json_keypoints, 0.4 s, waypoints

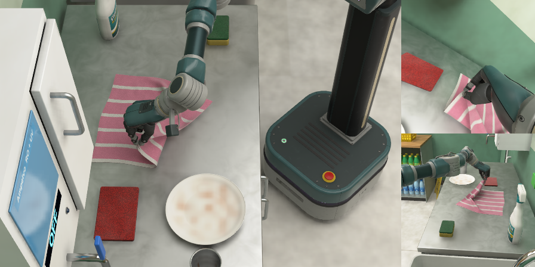R 773 -76 957, 16 -5 -99, 63 -77 14, 0, tips 15 38 125, 17 51 125, 6 45 63, -11 43 56, -22 42 51. Camera 1262 746 2352, -37 -43 -83, -73 68 -3
{"arm": {"points": [753.8, -70.3, 1075.4, 767.2, -68.8, 955.8, 779.7, -84.1, 958.7], "thumb": [14.5, 38.3, 125.1], "index": [16.6, 51.1, 125.5], "middle": [6.0, 44.8, 62.8], "ring": [-10.5, 43.2, 55.8], "little": [-22.1, 41.8, 50.9]}}

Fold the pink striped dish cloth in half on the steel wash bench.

{"arm": {"points": [755.7, -75.3, 1075.0, 770.9, -74.1, 955.6, 783.3, -89.4, 958.7], "thumb": [16.0, 50.5, 121.3], "index": [18.3, 39.1, 121.3], "middle": [6.0, 44.6, 63.4], "ring": [-10.7, 43.6, 55.5], "little": [-21.5, 41.5, 51.5]}}
